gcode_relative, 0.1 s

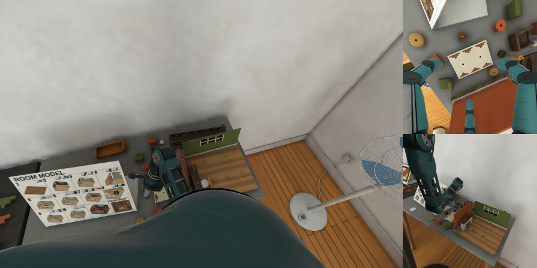R 289 264 148, 13 14 -98, 93 -36 7, 120, tips 0 -69 153, 59 34 152, -59 34 153. Base. Camera 98 16 922, 54 14 -83, 24 -97 0

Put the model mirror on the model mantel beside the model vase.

G91 G1 X-4.7 Y-13.1 Z19.8 A0.7 B0.4 C-6.9 S103.0
M100 (thumb) 0.0 2.3 0.1
M100 (index) -2.5 -1.7 0.0
M100 (middle) 2.6 -1.5 0.0
